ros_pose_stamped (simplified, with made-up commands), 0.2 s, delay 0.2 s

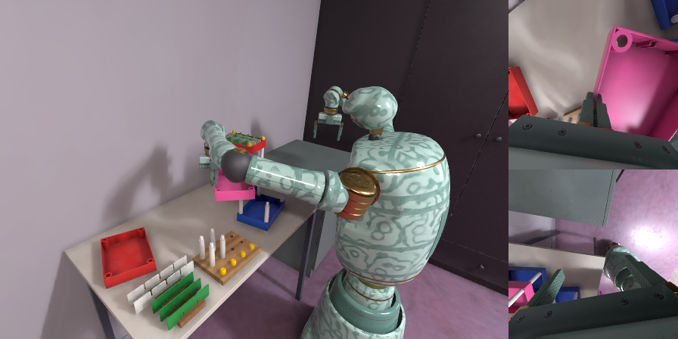R 399 -384 302, 0 0 -100, -94 -34 0, 110. L 621 227 203, 1 1 -100, -69 -73 -1, 3. Base. Camera -13 863 679, 52 -75 -42, -81 -58 4
right_pose: {position: {x: 0.3987, y: -0.3841, z: 0.3021}, orientation: {x: -0.820, y: 0.573, z: 0.003, w: 0.001}}
right_gripper: {position: 0.1100}
left_pose: {position: {x: 0.6212, y: 0.2275, z: 0.2032}, orientation: {x: -0.929, y: 0.370, z: -0.003, w: 0.004}}
left_gripper: {position: 0.0027}
base: {forward: 0.0000, left: 0.0000, turn_left: 0.000}

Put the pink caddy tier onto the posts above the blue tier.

right_pose: {position: {x: 0.3983, y: -0.3838, z: 0.3025}, orientation: {x: -0.820, y: 0.573, z: 0.002, w: 0.001}}
left_pose: {position: {x: 0.5826, y: 0.1490, z: 0.2013}, orientation: {x: -0.862, y: 0.507, z: -0.001, w: -0.003}}
left_gripper: {position: 0.0000}
